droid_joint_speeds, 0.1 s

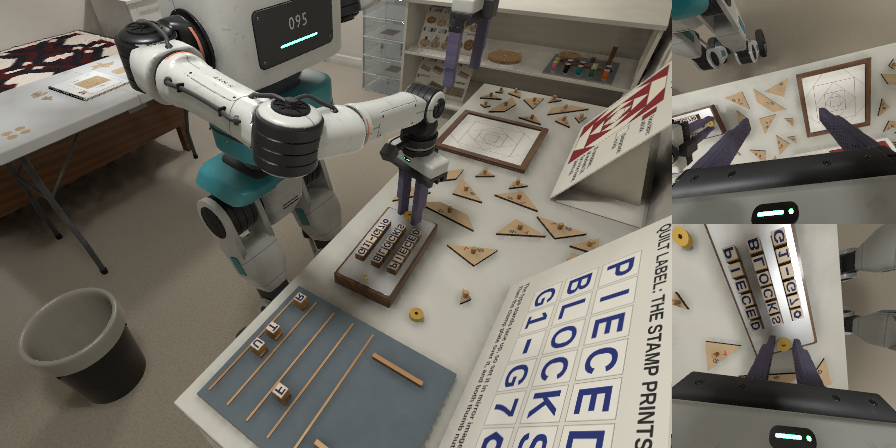R joints 83 5 -100 90 -97 80 -166, 395 46 828, 0 0 -100, -96 30 0, 32. L joints 105 78 -83 123 -75 106 -132, 339 340 1037, 0 0 -100, 0 100 0, 128. Torso joints 358. Base. Camera 691 -540 1387, -49 56 -67, 77 63 -4

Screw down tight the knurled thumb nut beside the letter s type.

[0.00, 0.00, 0.00, 0.00, 0.00, 0.00, -0.06, 0.88, 0.00, 0.00, 0.00, 0.00, 0.00, 0.00, 0.00, 0.00, 0.000, 0.000, 0.000, 0.00]
